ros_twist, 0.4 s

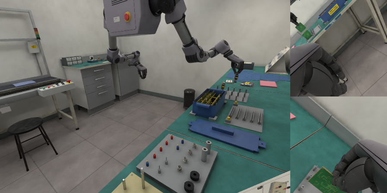R 563 -473 167, 1 -6 -100, 10 -99 6, 0, tips 14 42 124, 21 53 124, 5 51 126, -12 42 56, -28 39 52. L 408 324 72, 5 -9 -99, 10 99 -9, 8, tips 15 -35 124, 21 -58 125, 5 -58 125, -11 -40 66, -27 -38 59. Base. Camera -670 -659 427, 69 62 -36, 65 -76 -6

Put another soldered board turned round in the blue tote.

right_twist: {linear: {x: -0.046, y: 0.009, z: 0.017}, angular: {x: 0.00, y: -0.01, z: 0.56}}
right_gripper: {position: 0.000}
right_thumb: {thumb_x: 0.000, thumb_y: 0.000, thumb_z: 0.000}
right_index: {index_x: 0.000, index_y: 0.000, index_z: 0.000}
right_middle: {middle_x: 0.000, middle_y: 0.000, middle_z: 0.000}
right_ring: {ring_x: 0.000, ring_y: 0.000, ring_z: 0.000}
right_little: {little_x: 0.000, little_y: 0.000, little_z: 0.000}
left_twist: {linear: {x: 0.000, y: 0.000, z: 0.000}, angular: {x: 0.00, y: 0.00, z: 0.00}}
left_gripper: {position: 0.008}
left_thumb: {thumb_x: 0.000, thumb_y: 0.000, thumb_z: 0.000}
left_index: {index_x: 0.000, index_y: 0.000, index_z: 0.000}
left_middle: {middle_x: 0.000, middle_y: 0.000, middle_z: 0.000}
left_ring: {ring_x: 0.000, ring_y: 0.000, ring_z: 0.000}
left_little: {little_x: 0.000, little_y: 0.000, little_z: 0.000}
cmd_vel: {linear: {x: 0.000, y: 0.000}, angular: {z: 0.000}}
